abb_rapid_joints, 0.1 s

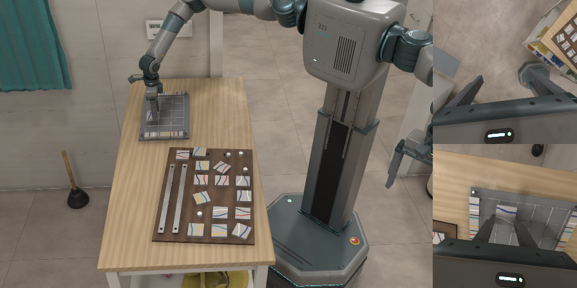R joints 55 83 -94 85 -91 51 -133, 403 -679 64, 0 1 -100, -70 -71 0, 54. L joints 86 67 -61 100 93 -115 33, 539 487 477, 0 0 -100, 0 -100 0, 128. Torso joints 895. Base. Camera 1397 626 1262, -56 -52 -65, -68 73 0
T_ROB_R: MoveAbsJ [54.7,82.7,-94.0,85.0,-91.0,50.6,-132.6], vmax, fine, tool0;
T_ROB_R: g_MoveTo 54.3;
T_ROB_L: MoveAbsJ [85.9,67.4,-60.9,99.7,92.9,-115.1,32.6], vmax, fine, tool0;
T_ROB_L: g_MoveTo 128.0;
Set_torso [894.7];
Set_base [0.0,0.0,0.0];

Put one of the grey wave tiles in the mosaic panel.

T_ROB_R: MoveAbsJ [57.1,81.9,-97.9,83.2,-90.1,49.2,-133.6], vmax, fine, tool0;
T_ROB_R: g_MoveTo 45.8;
T_ROB_L: MoveAbsJ [85.7,67.5,-60.9,99.9,92.8,-114.9,32.6], vmax, fine, tool0;
Set_torso [896.6];
Set_base [0.0,-0.1,0.0];
